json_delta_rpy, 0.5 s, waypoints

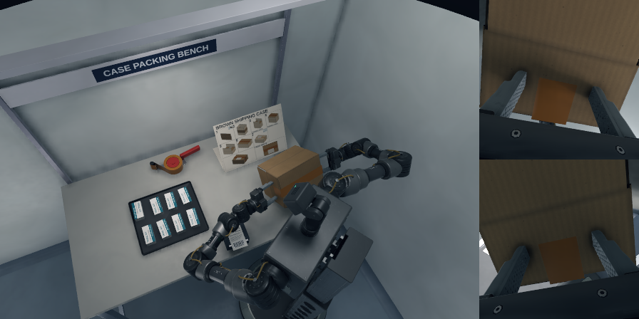R 202 -487 191, 49 87 -8, -52 21 -83, 80. L 310 -215 192, -25 -96 -9, 52 -21 83, 80. Base. Camera 3 527 1649, 32 -45 -83, -81 -59 2

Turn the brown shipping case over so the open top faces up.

{"right": {"position": {"x": 8.8, "y": 3.0, "z": -12.6}, "rotation": {"roll": -6.6, "pitch": -18.9, "yaw": 10.0}}, "left": {"position": {"x": -4.4, "y": -2.9, "z": -12.9}, "rotation": {"roll": -9.6, "pitch": -17.7, "yaw": -3.3}}}
